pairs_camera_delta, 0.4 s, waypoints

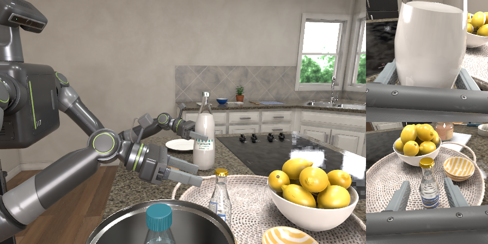R 26 120 526, 94 32 13, 6 20 -98, 57. L 105 55 944, 88 27 -39, -45 18 -88, 80. Camera 1308, 0 -98 -21

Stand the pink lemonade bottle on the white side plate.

R: position x=-2 y=-1 z=-1 rotation rx=+0.0 ry=+0.0 rz=-0.1 | L: position x=-2 y=-15 z=-6 rotation rx=+0.0 ry=+0.2 rz=-1.1 grip=-10
